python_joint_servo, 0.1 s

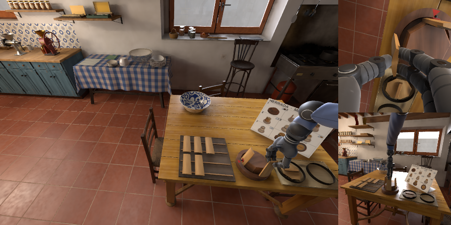R joints 94 50 -116 99 -71 1 113, 723 -390 1000, -7 -2 -100, 90 43 -7, 4, tips 0 -14 176, 15 12 178, -15 12 178. Torso joints 914. Base. Camera 137 21 1738, 70 27 -66, 35 -94 -1
arm.servo_j([1.639, 0.875, -2.024, 1.732, -1.233, 0.010, 1.970])
arm.gripper.move(0.004)
arm.move_thumb(0.000, -0.014, 0.176)
arm.move_index(0.015, 0.012, 0.178)
arm.move_middle(-0.015, 0.012, 0.178)
torso.move(0.914)
base.move(0.000, 0.000, 0.000)

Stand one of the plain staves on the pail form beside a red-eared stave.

arm.servo_j([1.664, 0.884, -2.063, 1.724, -1.222, 0.003, 1.734])
arm.gripper.move(0.000)
arm.move_thumb(0.000, 0.004, 0.167)
arm.move_index(0.015, -0.003, 0.171)
arm.move_middle(-0.015, -0.003, 0.172)
torso.move(0.917)
